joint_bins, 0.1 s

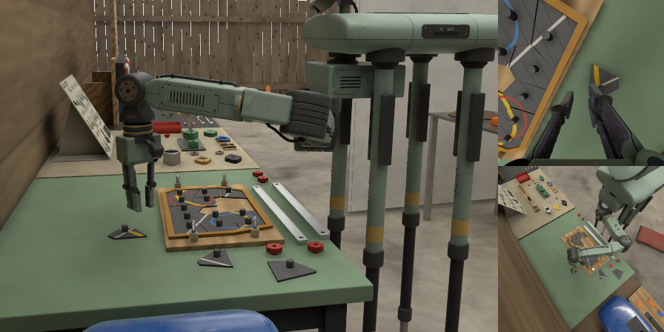R joints -75 104 81 100 -106 -96 34, 683 193 66, -1 -1 -100, 87 49 -1, 26. Torso joints 618. Base. Camera 691 1445 428, -19 -96 -22, -98 20 0

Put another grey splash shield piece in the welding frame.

135 128 130 118 130 127 130 55 129 128 128 128
